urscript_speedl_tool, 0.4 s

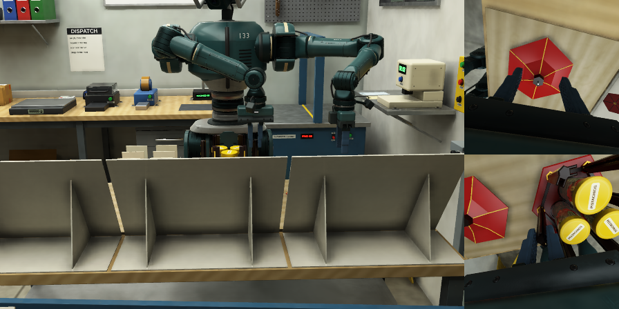R 69 416 1573, 0 100 0, -100 0 -2, 17. L 344 426 1558, 0 100 0, 1 0 -100, 62. Base. Camera 597, 0 28 96, 100 1 0

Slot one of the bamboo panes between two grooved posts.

speedl(in_tool([0.000, 0.001, -0.021, 0.02, 0.01, 0.00]), a=5) # right
rq_move(190) # right
speedl(in_tool([0.000, 0.000, 0.000, 0.00, 0.00, 0.00]), a=5) # left
rq_move(110) # left
set_base([0.000, 0.000, 0.000])
